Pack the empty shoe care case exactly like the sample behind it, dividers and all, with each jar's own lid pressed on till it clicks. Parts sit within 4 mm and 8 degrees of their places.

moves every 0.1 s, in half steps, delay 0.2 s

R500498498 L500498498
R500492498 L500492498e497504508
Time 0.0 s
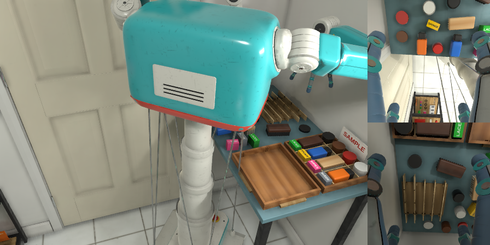C537 R620651509500600501409500542126t500427623i572500623m500572623r428500623e652605444 L544632543500600500591500460126t500573623i573500623m500427623r427500623e483541556

R500478498e500484500 L500478498e491504521
R500460500e500470500 L498460500e485498528
R498448500e500460502 L498448500e483494528
R498448498e500460502 L500448498e487492524
R500500504e500502500 L500498502
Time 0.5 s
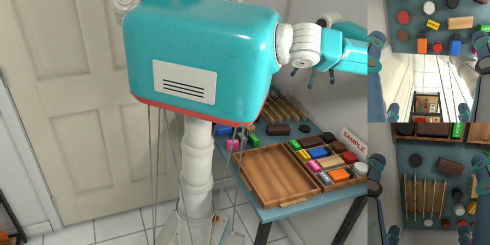C537 R620646508500600501409500542126t500427623i572500623m500572623r428500623e652601444 L543628543500600500591500459126t500573623i573500623m500427623r427500623e481541560

hold
L500494500
hold
hold
B497500500
B490500500
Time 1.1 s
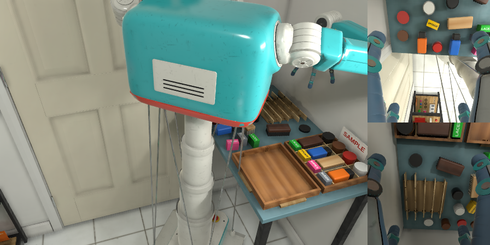C537 R620647509500600500409500542126t500427623i572500623m500572623r428500623e652602444 L544628543500600500591500459126t500573623i573500623m500427623r427500623e481541560

R498496496 B485500500
B488500500
hold
hold
hold
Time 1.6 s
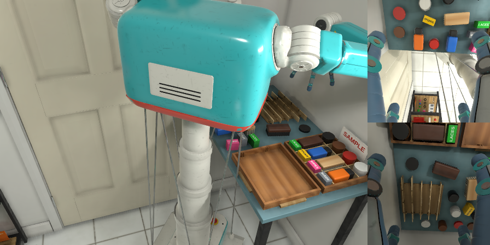C537 R618646503500600501409500542126t500427623i572500623m500572623r428500623e650602440 L541627538500600500591500459126t500573623i573500623m500427623r427500623e479541555

hold
hold
hold
hold
hold
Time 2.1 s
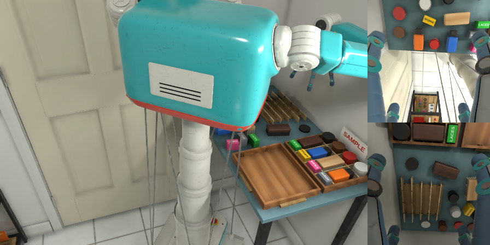C537 R618647504500600501409500542126t500427623i572500623m500572623r428500623e650602440 L541628538500600500591500459126t500573623i573500623m500427623r427500623e479541555

hold
hold
B500500497
R500498500 L500498500 B498500488
B497500473
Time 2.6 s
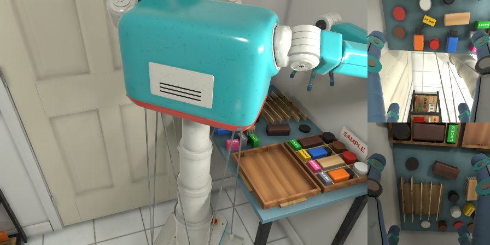C537 R618647504500600500409500542126t500427623i572500623m500572623r428500623e650602440 L541628539500600500591500459126t500573623i573500623m500427623r427500623e479541555

R499496492 B496500459
B494498448
L502498498 B492497439
L502498500 B492495429
B492494421
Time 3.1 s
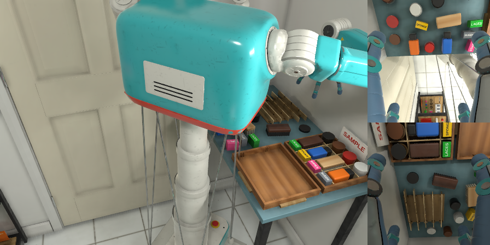C537 R621647486500600500416500554126t500427623i572500623m500572623r428500623e643602417 L550628531500600500585500447126t500573623i573500623m500427623r427500623e491541556

R500496496 B491492419
B491489418
B491487417
B492485423
B492483432
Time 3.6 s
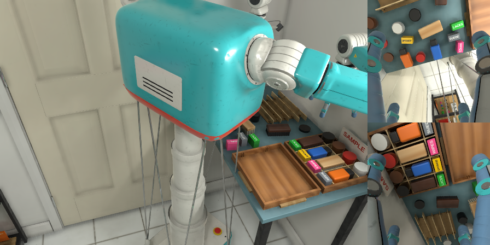C537 R620647453500600500433500574126t500427623i572500623m500572623r428500623e624601382 L563628515500600500568500427126t500573623i573500623m500427623r427500623e513541555

R500498500 B493481445
B494479458
R500498502 B495477472
hold
B496475496
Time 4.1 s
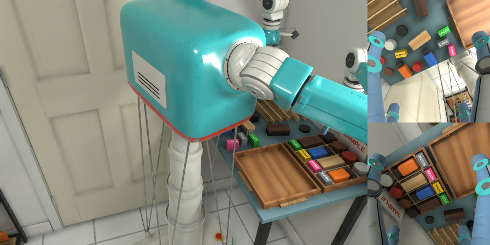C537 R616647434500600500446500584126t500427623i572500623m500572623r428500623e608601362 L571628504500600500555500416126t500573623i573500623m500427623r427500623e528541552

B496475499
B495475497
B495475495
B495475492
L498498500 B495475491
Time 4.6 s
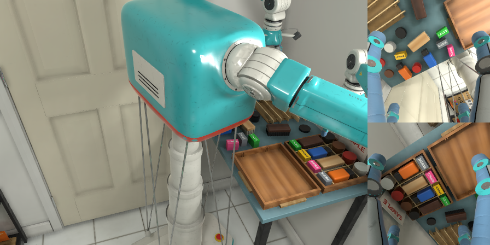C537 R616647432500600500447500585126t500427623i572500623m500572623r428500623e607601361 L571628503500600500554500416126t500573623i573500623m500427623r427500623e529541552

B495474489
R498496498 B494474487
B494473486
B494473482
B494472483
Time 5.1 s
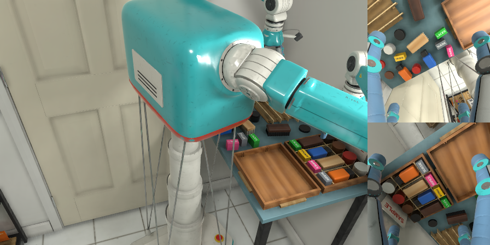C537 R614647429500600500450500587126t500427623i572500623m500572623r428500623e603601357 L572628501500600500551500414126t500573623i573500623m500427623r427500623e531541551

B494472482
B494471480
B494471480
B494470479
B493469480
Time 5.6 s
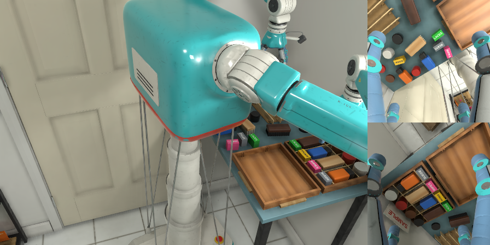C537 R612647422500600500455500590126t500427623i572500623m500572623r428500623e596601352 L574628497500600500546500411126t500573623i573500623m500427623r427500623e536541549

B493468480
B493468475
L498496496 B494467477
B494466478
B493465481
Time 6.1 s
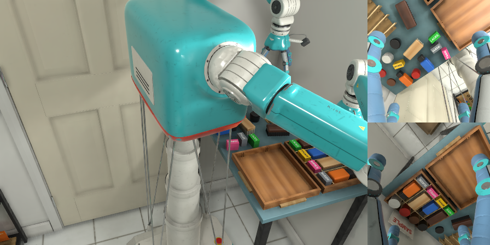C537 R608647415500600500462500592126t500427623i572500623m500572623r428500623e588601346 L576628492500600500539500408126t500573623i573500623m500427623r427500623e541541546

B493465480
B494465474
R496498497 B495464476
B495463481
B495462481
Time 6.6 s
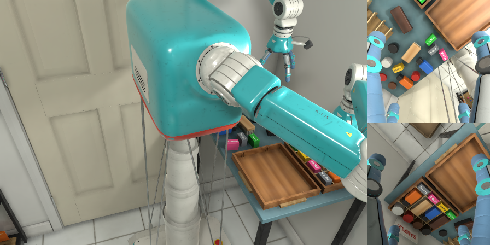C537 R605647409500600500467500594126t500427623i572500623m500572623r428500623e581601342 L576628488500600500534500406126t500573623i573500623m500427623r427500623e544541544

B496462480
B497461480
R500498498 B497460485
B497460488
B498460487
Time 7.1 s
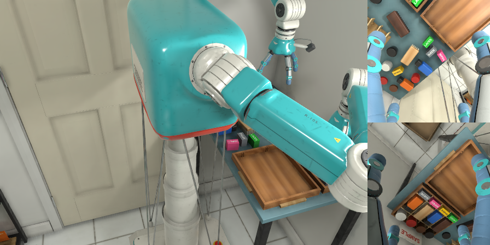C537 R601647404500600500471500596126t500427623i572500623m500572623r428500623e574601337 L577628484500600500530500405126t500573623i573500623m500427623r427500623e548541542

B499459487
B499459492
hold
B500458495
L498498500
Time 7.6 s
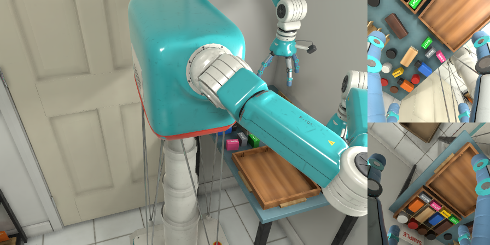C537 R599647401500600500474500597126t500427623i572500623m500572623r428500623e570601335 L577628482500600500527500404126t500573623i573500623m500427623r427500623e550541540

hold
hold
hold
hold
hold
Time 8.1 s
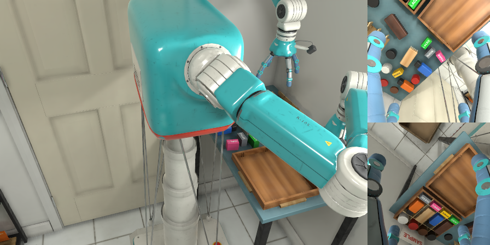C537 R599647401500600500475500597126t500427623i572500623m500572623r428500623e569601335 L577628482500600500527500404126t500573623i573500623m500427623r427500623e550541540

hold
hold
hold
B500500500
hold
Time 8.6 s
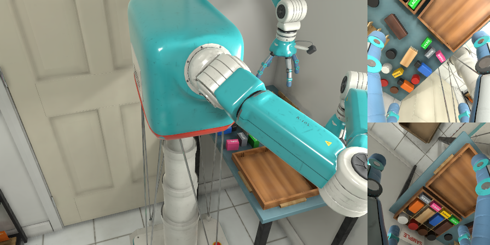C537 R599647401500600500475500597126t500427623i572500623m500572623r428500623e569602335 L577628482500600500527500404126t500573623i573500623m500427623r427500623e550541540

hold
hold
hold
R500498500
hold
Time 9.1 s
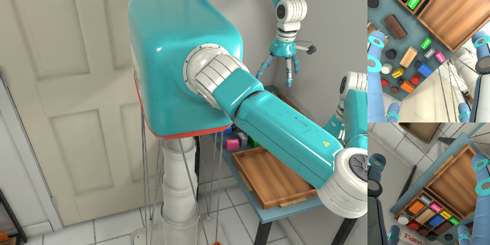C537 R599647400500600500475500597126t500427623i572500623m500572623r428500623e568601335 L577628481500600500526500403126t500573623i573500623m500427623r427500623e550541540

hold
hold
hold
hold
hold
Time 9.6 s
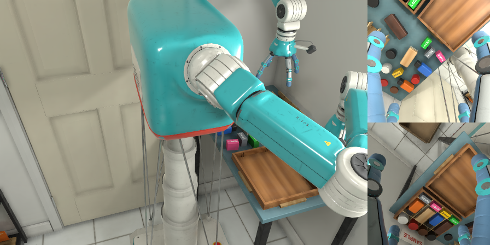C537 R599647401500600500475500597126t500427623i572500623m500572623r428500623e569602335 L577628482500600500527500404126t500573623i573500623m500427623r427500623e550541540

hold
hold
hold
hold
B495500500
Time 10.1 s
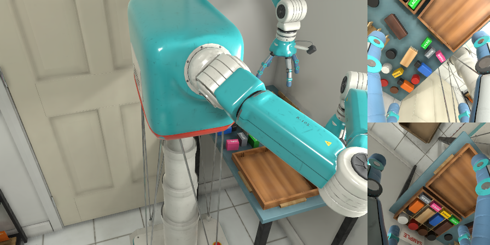C537 R599647401500600500475500597126t500427623i572500623m500572623r428500623e569602335 L577628482500600500527500404126t500573623i573500623m500427623r427500623e550541540

B482500499
B470500497
B465501492
B471502492
B485502492
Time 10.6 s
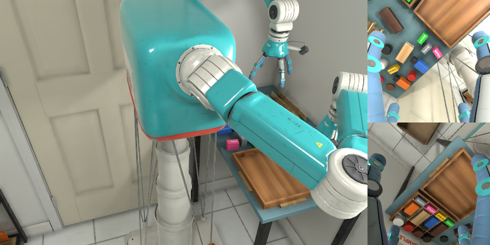C537 R588647399501600500473500596126t500427623i572500623m500572623r428500623e560601333 L565628479500600500528500404126t500573623i573500623m500427623r427500623e538541538

B495502493
B499502490
B499502483
B499502477
B499500471
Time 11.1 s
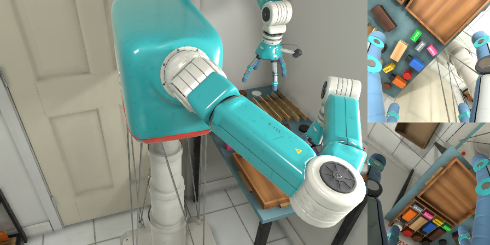C537 R583647394500600500478500597126t500427623i572500623m500572623r428500623e551602329 L564628476500600500524500403126t500573623i573500623m500427623r427500623e538541534

B500500462
R504500500 L506500499 B500499453
B500499446
B499497443
R496496498 B499495440
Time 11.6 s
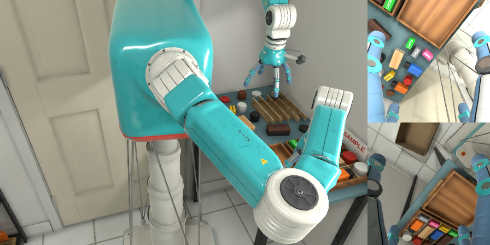C537 R572647380500600500492500600126t500427623i572500623m500572623r428500623e531601321 L565628463500600500509500400126t500573623i573500623m500427623r427500623e549541526

B499493433
L502498498 B499492427
B499490423
B499487421
B499484420
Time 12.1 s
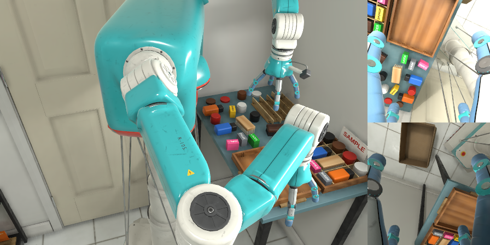C537 R553647363500600500514500599126t500427623i572500623m500572623r428500623e504601315 L564628446500600500487500401126t500573623i573500623m500427623r427500623e561541513

R500498498 B500483415
B502480411
L498498498 B502478415
B502475423
B501472426
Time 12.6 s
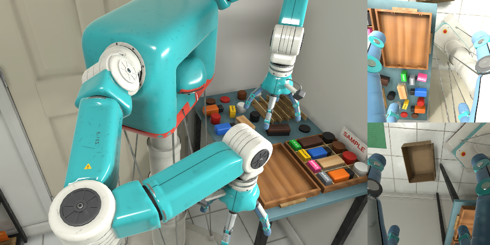C537 R517647346500600500547500588126t500427623i572500623m500572623r428500623e450601318 L556628420500600500454500411126t500573623i573500623m500427623r427500623e576541481

B501470427
B501467430
B501465432
B500462440
B500460445
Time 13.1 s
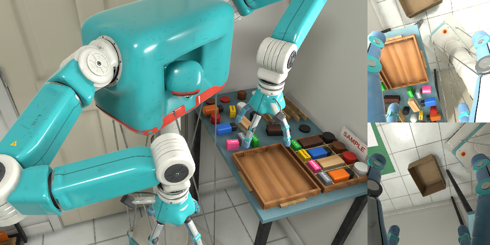C537 R487647341500600500569500572126t500427623i572500623m500572623r428500623e419601330 L545628401500600500432500427126t500573623i573500623m500427623r427500623e581541458

L500496502 B499458449
B499455457
R502496498 B499453461
R500496500 B499452465
B498450477
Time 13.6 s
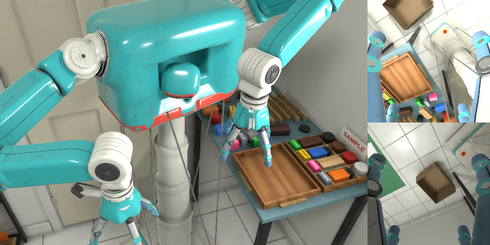C537 R459647343500600500586500552126t500427623i572500623m500572623r428500623e388601353 L531628386500600500415500447126t500573623i573500623m500427623r427500623e580541428

B497449480
B497447481
B496446488
R500498500 B496445495
B496445496
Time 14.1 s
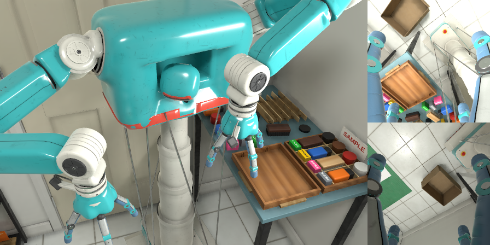C537 R450647344500600500590500544126t500427623i572500623m500572623r428500623e380601362 L526628381500600500410500455126t500573623i573500623m500427623r427500623e578541419

B493445490
B487445478
R497496504 B480447444
R493496507 B477447421
L494496503 B475446412
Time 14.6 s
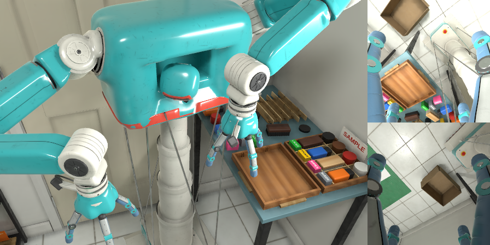C537 R450647346500600500590500543126t500427623i572500623m500572623r428500623e381601362 L525628383500600500410500456126t500573623i573500623m500427623r427500623e578541421

B474445406
R500498500 B475444404
B478442410
B482440423
B487438436
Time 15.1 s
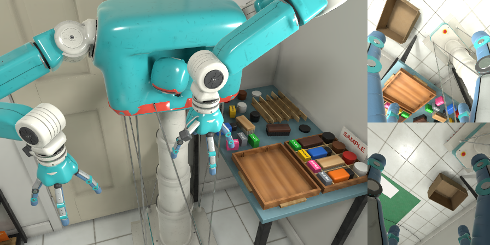C537 R421647369500600499598500520126t500427623i572500623m500572623r428500623e357601402 L503628386500600500402500478126t500573623i573500623m500427623r427500623e563541409

R504496498 B493437453
hold
hold
hold
R498498500
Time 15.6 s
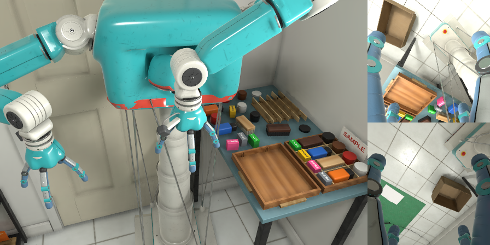C537 R412647379500600500599500510126t500427623i572500623m500572623r428500623e351601419 L495628388500600500401500489126t500573623i573500623m500427623r427500623e557541405

L502498498
hold
hold
hold
hold
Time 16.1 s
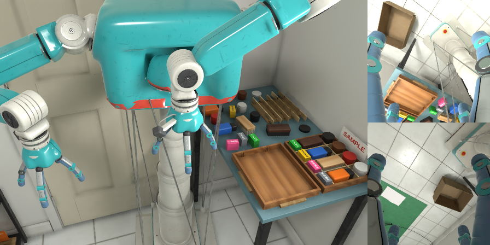C537 R414647376500600500599500513126t500427623i572500623m500572623r428500623e353601415 L497628387500600500401500486126t500573623i573500623m500427623r427500623e558541407

R498498500 B500500502
R503490496e503496496 L504490500e511506493
R510472497500498502500e507484491 L511474505500498500500e526508485
R514456496e509470489 L512458503e534502484
R503454496500498500500e503460496 L504454498500498500500e526500485
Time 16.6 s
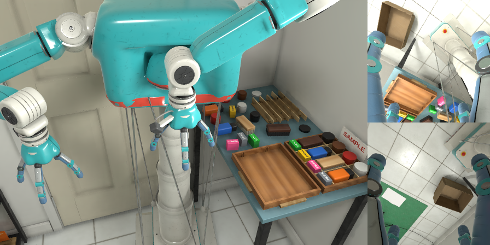C537 R411646379500600500599500510126t500427623i572500623m500572623r428500623e351601420 L495626389500600500401500489126t500573623i573500623m500427623r427500623e557541406

R494454503e497460504 L494452501e520502483
R493458511500502500500e495460509 L493458505e514504484
R495474511e495472509 L495474505500502500500e510516485
R497490504e497490506 Le507522491
R496498500 L498500498
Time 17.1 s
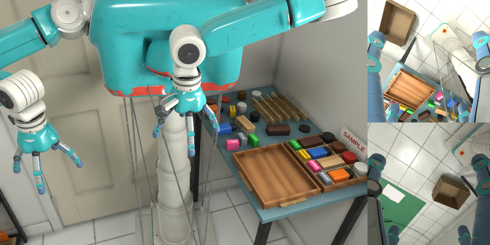C537 R413634377500600500599500512126t500427623i572500623m500572623r428500623e353590416 L496615388500600500401500486126t500573623i573500623m500427623r427500623e565543401

hold
hold
L498494504
hold
L500502502500502502500
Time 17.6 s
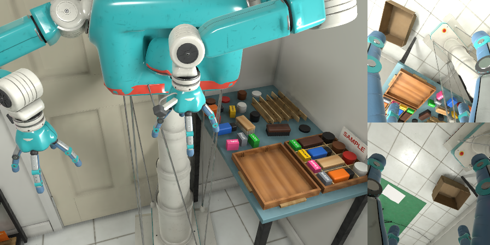C537 R413634377500600500599500513126t500427623i572500623m500572623r428500623e352590416 L496615388500600500401500487126t500573623i573500623m500427623r427500623e566545400

L503508506505502505500
L505516511509502511500
L508524515512504515500e528526499
L508532517516506518500e534532500
L509538523519506522500e540540501
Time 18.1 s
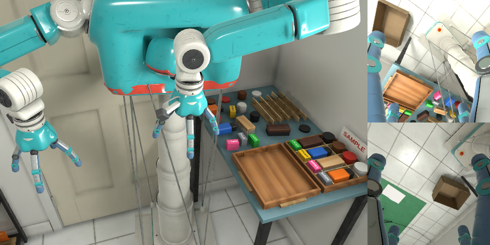C537 R413634377500600500599500512126t500427623i572500623m500572623r428500623e352589416 L497619390493600506401494489126t500573623i573500623m500427623r427500623e570549400

L509544527520504528500e549550504
L512546531520502532500e556554509
L515548537520502536500e564562516
L513550539521498540500e567570522
R500496502 L515552540519494542500e568568530
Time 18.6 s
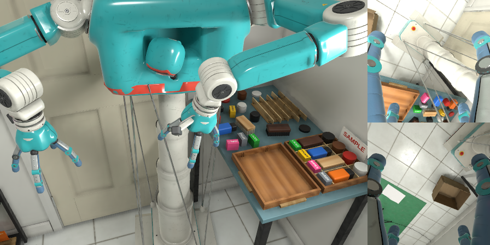C537 R413634377500600500599500513126t500427623i572500623m500572623r428500623e352590416 L499632397468591525405470489126t500573623i573500623m500427623r427500623e584562402

L517552542515490542500e569574540
L519550544513486543500e573574550
L524548545509480543500e574570562
L530550545507472539500e573572574
L536550544502466534500e571566584
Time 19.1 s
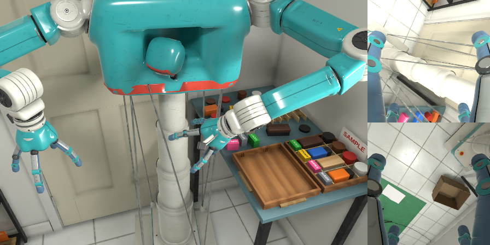C537 R413634377500600500599500512126t500427623i572500623m500572623r428500623e352590416 L503646408433568530426438473126t500573623i573500623m500427623r427500623e602581413

L542552545499462528500e565556591
L550554548498458520500e560546597
L557556552495456511500e555538602
L566560559496456500500e549528607
L575560567497456492500e544516610
